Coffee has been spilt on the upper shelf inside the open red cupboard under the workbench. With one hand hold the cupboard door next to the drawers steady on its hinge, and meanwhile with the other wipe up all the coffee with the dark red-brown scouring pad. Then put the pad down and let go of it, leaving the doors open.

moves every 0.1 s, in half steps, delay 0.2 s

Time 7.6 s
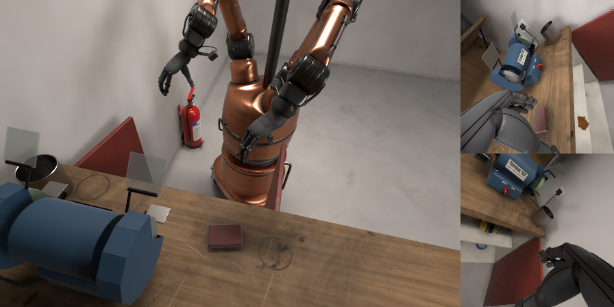C547 R461615432500600499415500447081t513490603i518589604m503589605r489590602e493554522 L523616366501600500584500554080t513510603i518411604m503411605r489410602e578552444

hold
R500488508499496501500 L495518479503492503500
R496470521496488504500 L486548445507480504500
R494458530494482506500 L479566424510472507500
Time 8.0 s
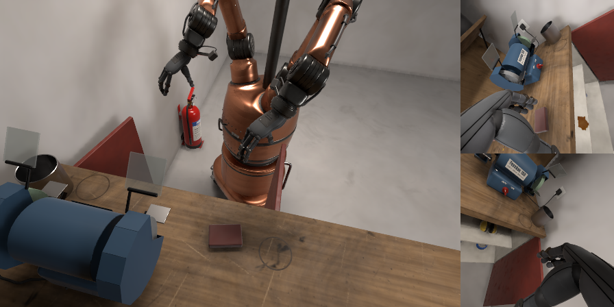C547 R461615433500600499415499447081t513490603i518589604m503589605r489590602e493554522 L523616365500600500584500554080t513510603i518411604m503411605r489410602e578552444

R494456533494482506500 L477570420509470508500
R495454534494482506500 L480566423507468510500
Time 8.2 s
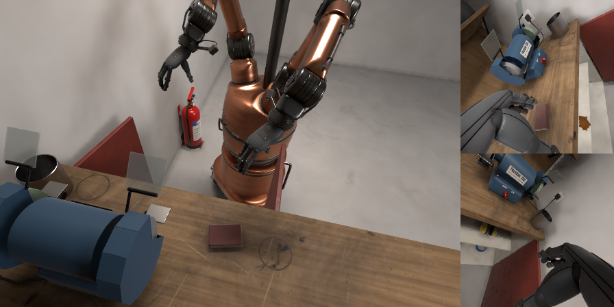C547 R461611435498600497419497442081t513490603i518589604m503589605r489590602e494553526 L521623358498600504579499562080t513510603i518411604m503411605r489410602e576554438

R495452531494482506500 L482560427509468511500
R494454533494482506500 L485548435507466510500
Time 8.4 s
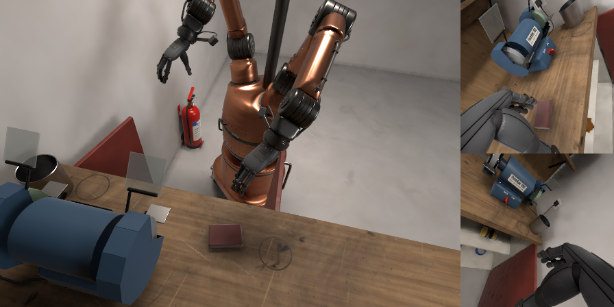C547 R460606439496600495423493437081t513490603i518589604m503589605r489590602e494551532 L518631349494600507571499571080t513510603i518411604m503411605r489410602e571558430

R494456533493482504500 L486534445506464511500
R494458533493482504500 L489516459506464511500
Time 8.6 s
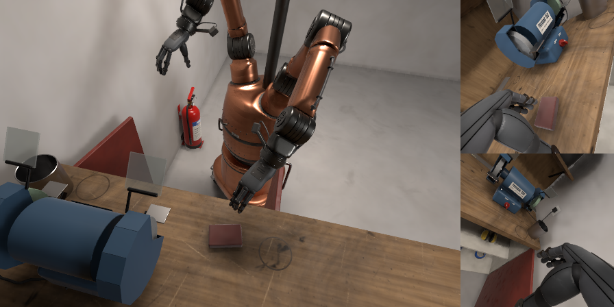C547 R459601442494599492428490432081t513490603i518589604m503589605r489590602e495551538 L516637341489599510561499579080t513510603i518411604m503411605r489410602e568563422

R495458531493482504500 L492504470504466510500
R496458530493484504500 L495492479503466511500
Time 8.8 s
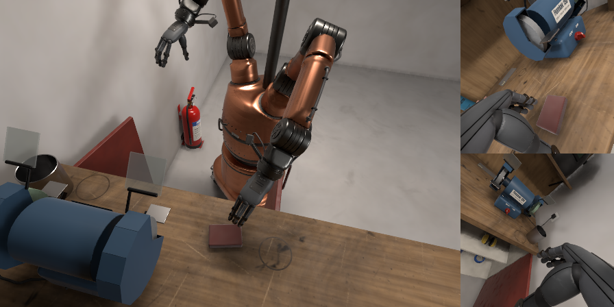C547 R458596446493599489433487427081t513490603i518589604m503589605r489590602e495550544 L515641336484598510550499587080t513510603i518411604m503411605r489410602e565567418

R495460528494484503500 L497480486503464511500
R495462528494484503500 L498474493502464510500
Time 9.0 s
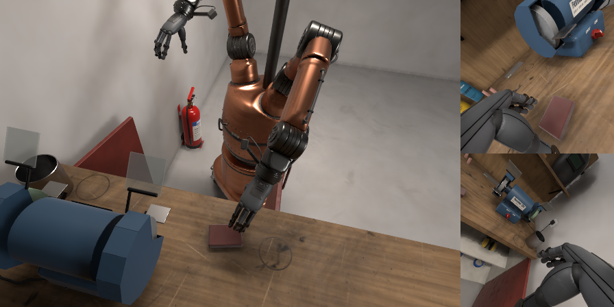C547 R458591449491599486438483423081t513490603i518589604m503589605r489590602e496550549 L514641333479597509538499592080t513510603i518411604m503411605r489410602e562568417

R493462527493486504500 L499472496502464510500
R493462527494486503500 L500470497502464510500
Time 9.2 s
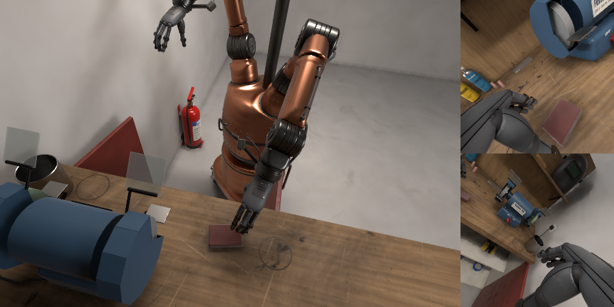C547 R457587452491598483444481420081t513490603i518589604m503589605r489590602e498550553 L513638331473596507525500597080t513510603i518411604m503411605r489410602e560567418

R493462527494484503500 L500470497500464511500
R495474520496490501500 L500478497500474508500
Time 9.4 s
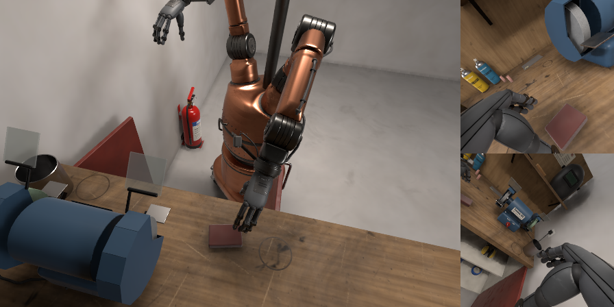C547 R456583455490597480448478417081t513490603i518589604m503589605r489590602e499550557 L513635331469595504511500599080t513510603i518411604m503411605r489410602e558565421

R500488508497496500500
hold
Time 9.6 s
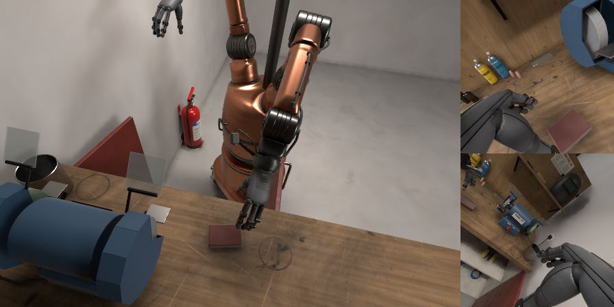C547 R456579458491597477453476415081t513490603i518589604m503589605r489590602e500550560 L513632330465594499499500600080t513510603i518411604m503411605r489410602e556563423

L500500500500500500500
hold
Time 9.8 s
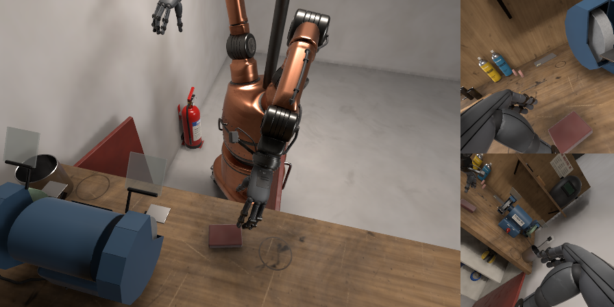C547 R456578458491597476454475415081t513490603i518589604m503589605r489590602e501550561 L513631330464593499496500600080t513510603i518411604m503411605r489410602e555563424

hold
hold
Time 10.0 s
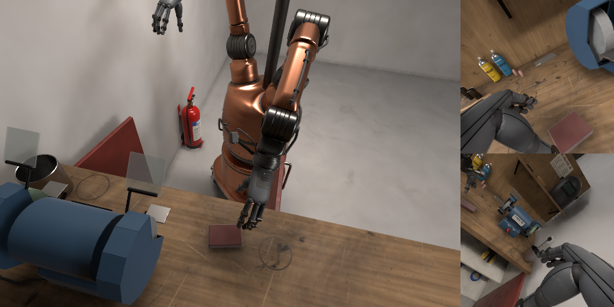C547 R456578458491597477454475415081t513490603i518589604m503589605r489590602e501550561 L513631330464593499496500600080t513510603i518411604m503411605r489410602e555563424

R500502500 L500500500
R500512500e500512500 L500510500e499512501
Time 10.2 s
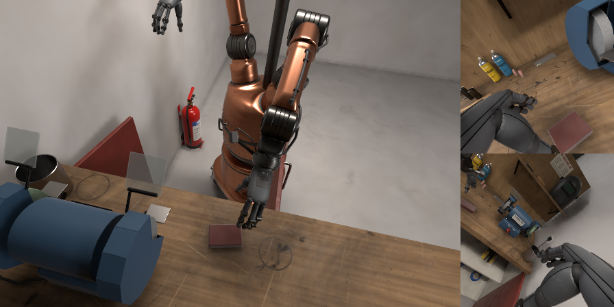C547 R456578458491597477454475415081t513490603i518589604m503589605r489590602e501550561 L513631330464593499496500600080t513510603i518411604m503411605r489410602e555563424

R499526501e500528500 L500528500e499528501
R500538500e500538500 L500542500e500540500
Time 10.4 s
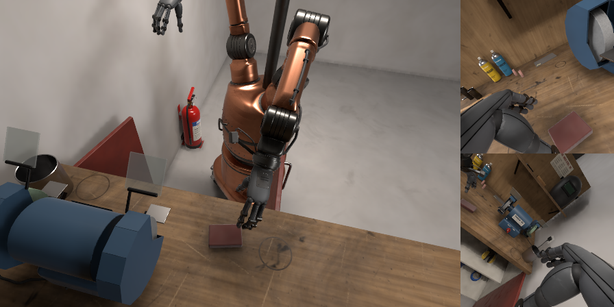C547 R456579458491597477454475415081t513490603i518589604m503589605r489590602e501550561 L513631330464593499496500600080t513510603i518411604m503411605r489410602e555563424

R500544500e500542500 L500546500e500542500
R500542500e500542500 L500540500e500542500
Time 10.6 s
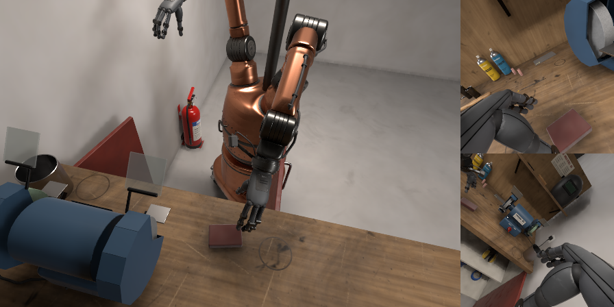C547 R456582458491597477454475415081t513490603i518589604m503589605r489590602e501553561 L513636330464593499496500600080t513510603i518411604m503411605r489410602e555566424

R500530500e500538500 L500528500e500536503
R501514501e500520500 L501512501e501518501
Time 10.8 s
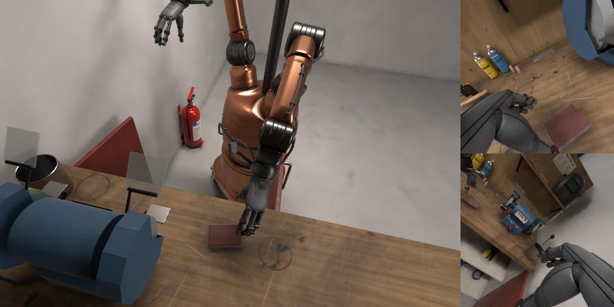C547 R456588458491597477454475415081t513490603i518589604m503589605r489590602e501558561 L513641330464593499496500600080t513510603i518411604m503411605r489410602e555570424

L501502501
hold
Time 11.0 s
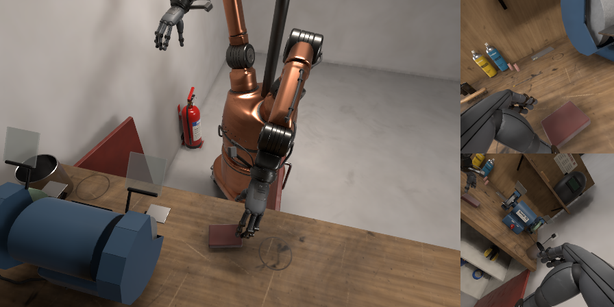C547 R456591458491597477454475415081t513490603i518589604m503589605r489590602e501562561 L513644330464593499496500600080t513510603i518411604m503411605r489410602e555575424

hold
hold
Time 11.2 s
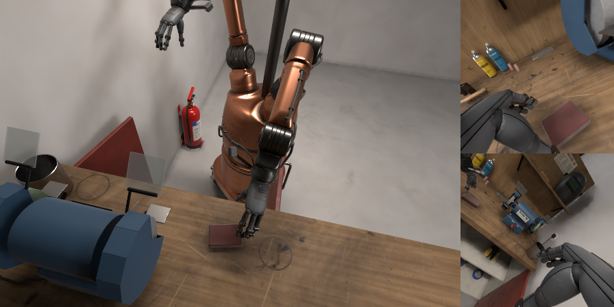C547 R456590458491597476454475415081t513490603i518589604m503589605r489590602e501563561 L513643330464593499496500600080t513510603i518411604m503411605r489410602e555575424

L497526483
L495552468
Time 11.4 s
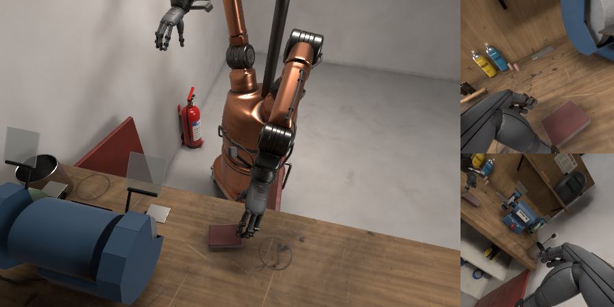C547 R456591458491597477454475415081t513490603i518589604m503589605r489590602e501562561 L513644330464593499496500600080t513510603i518411604m503411605r489410602e555575424

L497558469
L498548482
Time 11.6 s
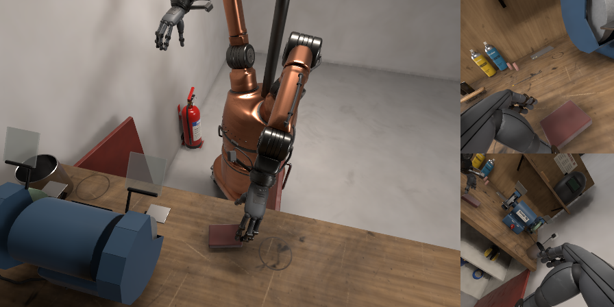C547 R456590459491597476454475415081t513490603i518589604m503589605r489590602e501562561 L513647328464593499496500600080t513510603i518411604m503411605r489410602e554576423

L498540493
L499534499
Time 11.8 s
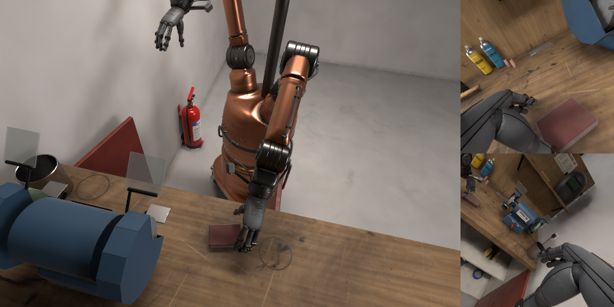C547 R456591458491597477454475415081t513490603i518589604m503589605r489590602e501563561 L512654325464593499496500600080t513510603i518411604m503411605r489410602e552580418

L501522499
hold
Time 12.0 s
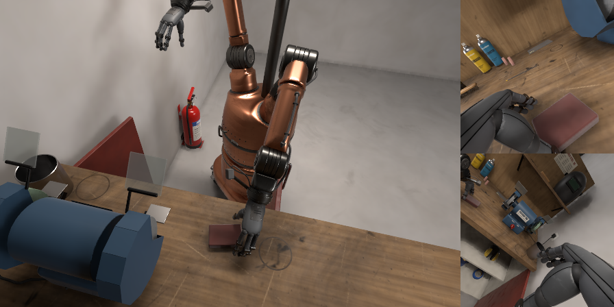C547 R456591458491597477454475415081t513490603i518589604m503589605r489590602e501563561 L512658324464593499496500600080t513510603i518411604m503411605r489410602e552582416

hold
hold
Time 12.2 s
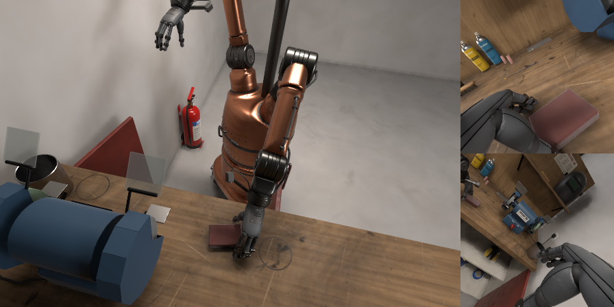C547 R456591458491597477454475415081t513490603i518589604m503589605r489590602e501563561 L512660324464593499496500600080t513510603i518411604m503411605r489410602e552583415

Lt501495501i500501500m500506500r499492497
Lt503485502i500505502m500516501r498485493
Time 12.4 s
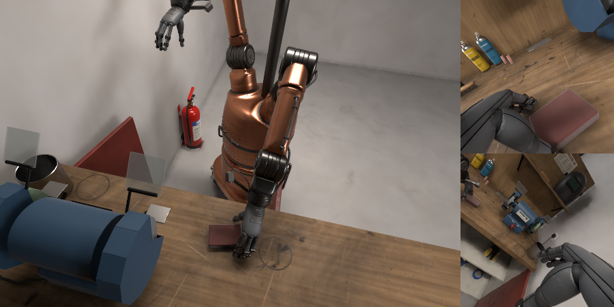C547 R456591458491597477454475415081t513490603i518589604m503589605r489590602e501563561 L512660324464593499496500600080t513510603i518411604m503411605r489410602e552583415

Lt503479502i500514503m500516500r498485493
Lt503479500i500515503m500515500r498487492
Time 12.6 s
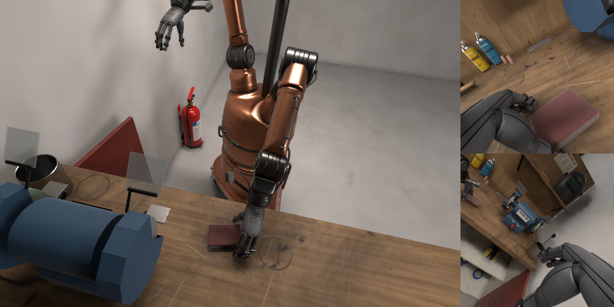C547 R456591458491597477454475415081t513490603i518589604m503589605r489590602e501563561 L512660324464593499496500600080t513507604i518412605m503414605r489405601e552583415

Lm500513499r499491494
Li500507500m500512499
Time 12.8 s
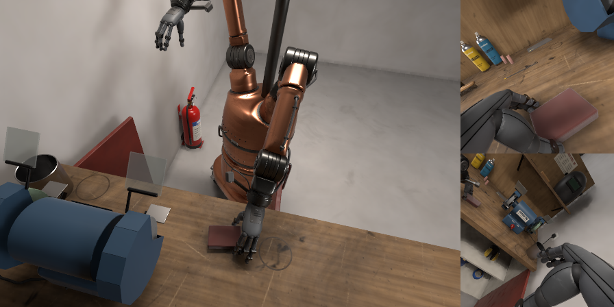C547 R456591458491597477454475415081t513490603i518589604m503589605r489590602e501563561 L512660324464593499496500600058t515494606i518421607m503426606r488395595e552583415

Li500505500
Li500505500m500506500
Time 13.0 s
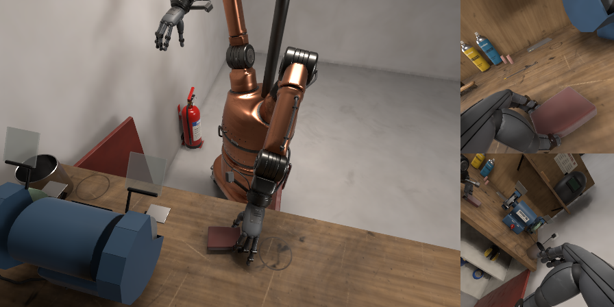C547 R456591458491597477454475415081t513490603i518589604m503589605r489590602e501563561 L512660324464593499496500600045t517487605i518426608m503432606r487389591e552583415

Li500505500
hold
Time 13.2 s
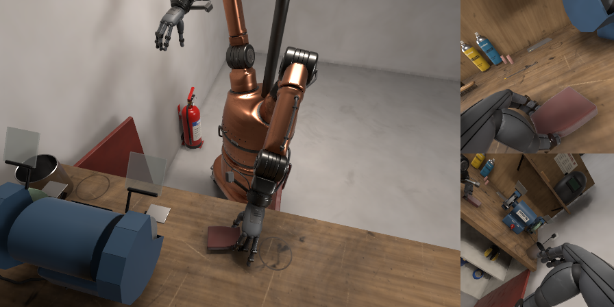C547 R456591458491597477454475415081t513490603i518589604m503589605r489590602e501563561 L512660324464593499496500600042t517487605i518429607m503436605r487388591e552583415

Li500504499
hold
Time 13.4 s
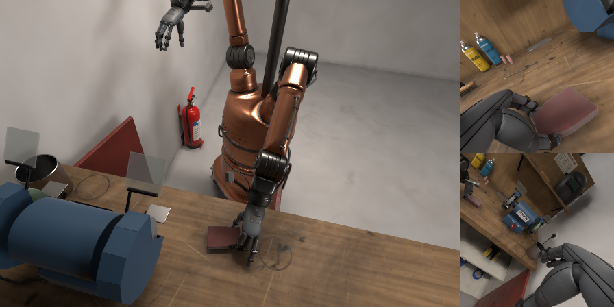C547 R456591458491597477454475415081t513490603i518589604m503589605r489590602e501563561 L512660324464593499496500600040t517487605i518432608m503437606r487388591e552583415

Li500504499
Rt500505501i500495501m500494500r500494500 L500496503i500505499
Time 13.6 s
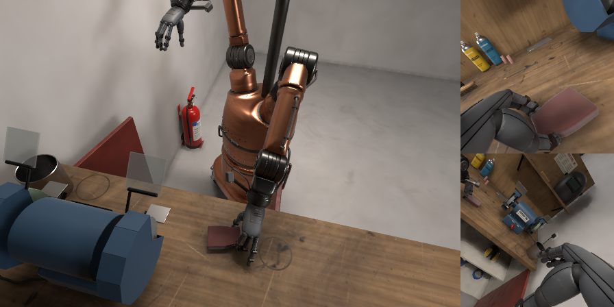C547 R456591458491597477454475415081t513490603i518589604m503589605r489590602e501563561 L512660324464593499496500600039t517487605i518433607m503437606r487388591e552583415

Rt500507502i500493502m500499500 L499484510500498500500i500505499
Rt500518503i500490502m500493500r500493500 L495468517500496500500
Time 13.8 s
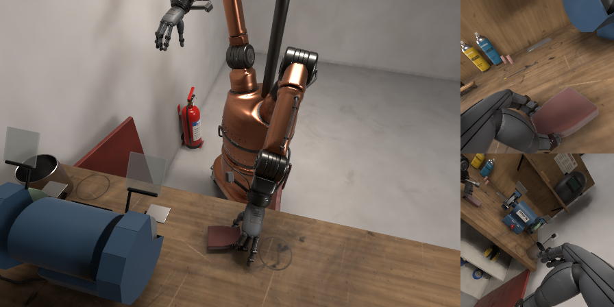C547 R456591458491597477454475415081t513490603i518589604m503589605r489590602e501563561 L512660324464593499496500600039t517487605i518434607m503437606r487388591e552583415

Rt500505500i500495500r500495500 L495462520
Ri500498499r500495500 L496462521500496500500
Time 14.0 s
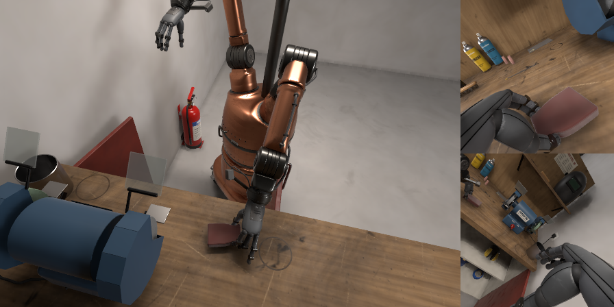C547 R456591458491597477454475415077t513495605i518583606m503587605r490584602e501563561 L512658325464593498495500600038t517487605i518436606m503437606r487388591e551582416

Rt500497499i500500499m500495500r500496500 L496462521500496500500
Rt500504500i500498500m500497500 L496464518
